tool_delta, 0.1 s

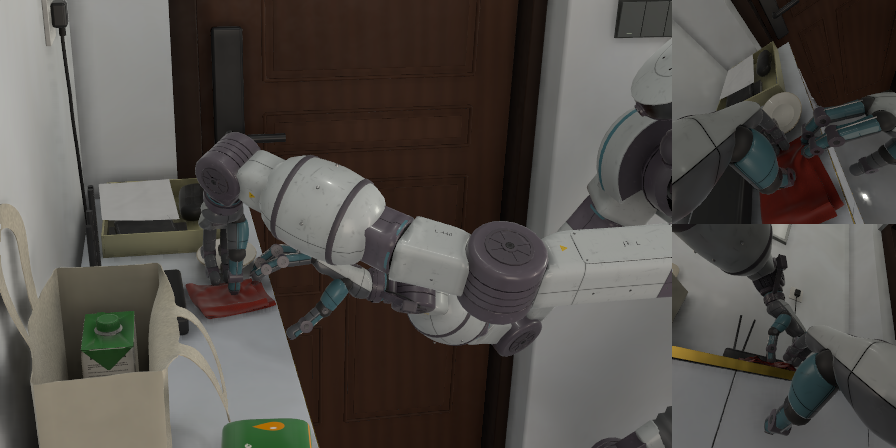R -91 745 1484, -84 45 -30, -52 -84 18, 100, tips 21 -3 153, 30 118 155, 6 118 155. L -176 701 1477, 5 99 -11, 42 -12 -90, 33, tips 21 -31 153, 30 -84 154, 6 -85 154. Camera 1679, 1 37 93, 100 -1 0

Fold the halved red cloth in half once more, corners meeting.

R500500501t500501500i500500500m500499500 L500500503499500500501t500501500i500498501m500499500
